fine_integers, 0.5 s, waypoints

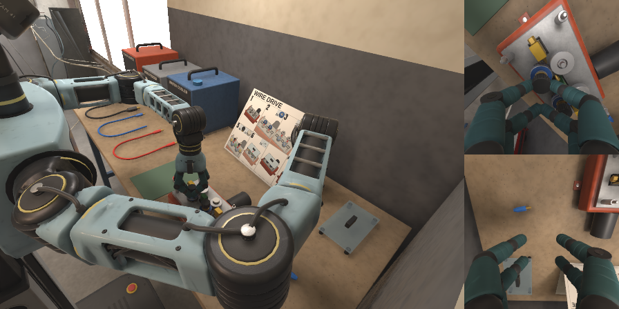R 498 -364 1001, 0 1 -100, -3 100 1, 40, tips 19 -28 131, 19 28 131, -19 28 131, -19 -28 131. L 355 -114 946, -8 -11 -99, 82 -57 0, 17, tips 19 16 130, 19 -17 130, -19 -6 126, -19 4 126. Base. Camera 92 -562 1456, 55 60 -58, 76 -65 6
49781,-36394,100131,505,-31390,-84,4025,1868,-2819,13102,1857,2825,13125,-1857,2821,13102,-1857,-2826,13148,35495,-11393,94610,27221,14281,-1856,1664,1883,1602,13014,1857,-1682,13030,-1857,-577,12596,-1857,416,12577,0,0,0

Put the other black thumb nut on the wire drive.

49827,-36398,100139,505,-31387,-86,4029,1869,-2834,13129,1857,2856,13121,-1857,2832,13123,-1857,-2836,13141,34903,-10737,94446,30181,7276,-2048,167,1881,-742,11935,1857,2169,10468,-1857,1637,11033,-1857,-1856,11055,-8,5,1
